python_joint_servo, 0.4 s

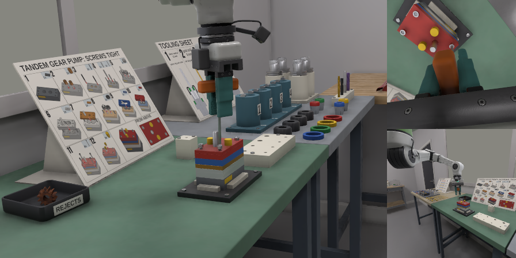R joints -23 106 111 117 -96 -65 -121, 649 -189 1005, 0 0 -100, -51 86 0, 21. Torso joints 476. Base. Camera 612 724 1169, 10 -97 -21, -99 -8 -6
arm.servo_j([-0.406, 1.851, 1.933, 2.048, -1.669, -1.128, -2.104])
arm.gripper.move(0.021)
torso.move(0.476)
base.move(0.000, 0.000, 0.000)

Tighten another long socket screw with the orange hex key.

arm.servo_j([-0.404, 1.831, 1.939, 2.047, -1.643, -1.131, -1.926])
arm.gripper.move(0.000)
